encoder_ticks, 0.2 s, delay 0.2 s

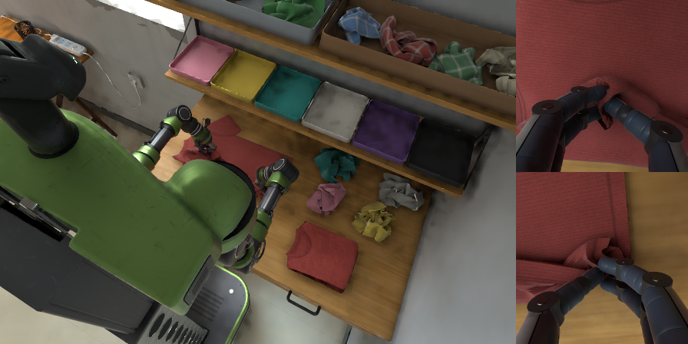R joints -2 4 82 40 -85 90, 491 -139 795, 0 0 -100, -4 -100 0, 0, tips 0 -6 145, 12 5 146, -12 4 146. L joints 5 9 76 42 -81 82, 553 186 799, 13 -1 -99, 9 -100 2, 0, tips 0 10 144, 12 -4 146, -12 -3 146. Torso joints 707. Base. Camera -81 -384 2017, 45 22 -86, 46 -89 1
2029,2097,2983,2503,1084,3077,0,0,-6,145,12,5,146,-12,4,146,2102,2156,2911,2522,1130,2984,0,0,10,144,12,-4,146,-12,-3,146,707,0,0,2048

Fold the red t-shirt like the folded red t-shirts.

2029,2101,2972,2503,1090,3072,0,0,25,125,12,-18,133,-12,-18,133,2102,2161,2890,2524,1147,2968,0,0,-19,127,12,18,133,-12,20,133,707,0,0,2048
